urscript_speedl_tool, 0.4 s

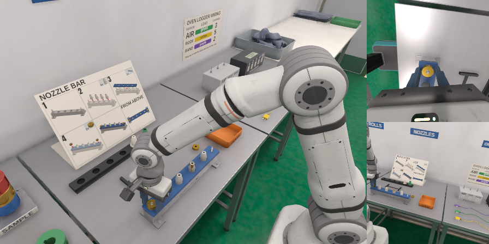R -67 641 421, 0 100 0, -89 0 46, 37. Base. Camera 716, 3 61 79, 100 -4 0

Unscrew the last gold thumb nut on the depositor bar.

speedl(in_tool([0.002, -0.001, 0.001, 0.00, 0.00, 2.15]), a=5)
rq_move(215)
set_base([0.000, 0.000, 0.000])
